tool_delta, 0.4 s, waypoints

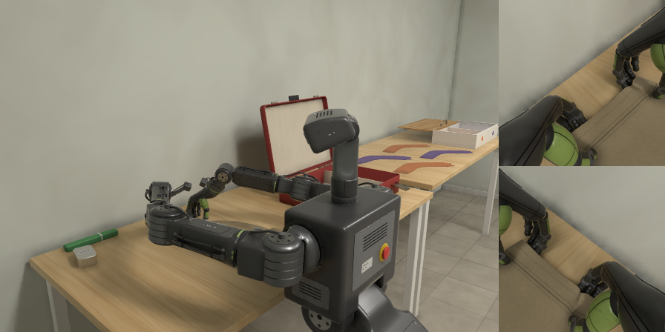R -213 612 1450, -9 98 -15, -85 0 53, 41, tips 14 17 124, 21 73 126, 4 73 125, -13 73 121, -28 73 109. L -309 610 1349, 16 98 10, 56 -1 -83, 41, tips 16 -17 124, 21 -73 125, 4 -73 125, -13 -73 122, -28 -74 109. Base. Camera 628, -1 26 96, 100 2 0

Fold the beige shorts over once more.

R499494506500500500487t501505501i500491500m500493500r500492500l500492500 L499504503500500500486t499493500i500508500m500508500r500508500l500508500 B500500500
